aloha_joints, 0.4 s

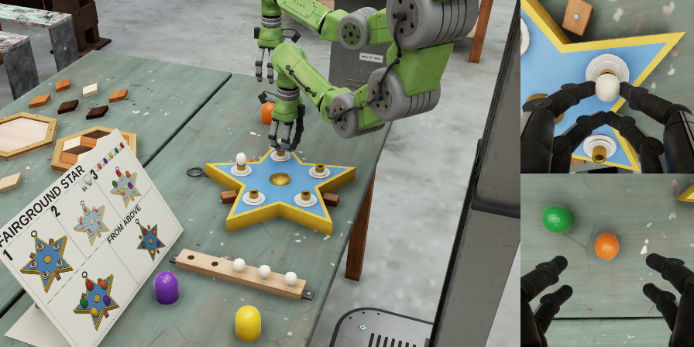R joints 22 17 40 47 132 131 21, 559 -388 176, 0 0 -100, 0 100 0, 82, tips 18 -49 147, 18 49 147, -18 49 147, -18 -49 147. L joints -44 13 25 60 139 120 -101, 424 -134 88, 0 0 -100, -25 -97 0, 19, tips 18 17 146, 18 -18 146, -18 -6 146, -18 4 146. Torso joints 828. Base. Camera 30 1187 941, 28 -77 -57, -94 -34 0
[-0.767, 0.226, 0.428, 1.041, 2.430, 2.094, -1.766, 0.15, 0.018, 0.017, 0.146, 0.018, -0.018, 0.146, -0.018, -0.006, 0.146, -0.018, 0.004, 0.146, 0.378, 0.292, 0.694, 0.829, 2.310, 2.286, 0.361, 0.65, 0.018, -0.049, 0.147, 0.018, 0.049, 0.147, -0.018, 0.049, 0.147, -0.018, -0.049, 0.147, 0.828, 0.000, 0.000, 0.000]

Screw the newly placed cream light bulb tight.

[-0.750, 0.205, 0.477, 1.003, 2.434, 2.084, -2.222, 0.03, 0.018, -0.002, 0.138, 0.018, 0.010, 0.133, -0.018, 0.018, 0.131, -0.018, -0.021, 0.130, 0.378, 0.293, 0.693, 0.828, 2.311, 2.285, 0.362, 0.65, 0.018, -0.049, 0.147, 0.018, 0.049, 0.147, -0.018, 0.049, 0.147, -0.018, -0.049, 0.147, 0.828, 0.000, 0.000, 0.000]
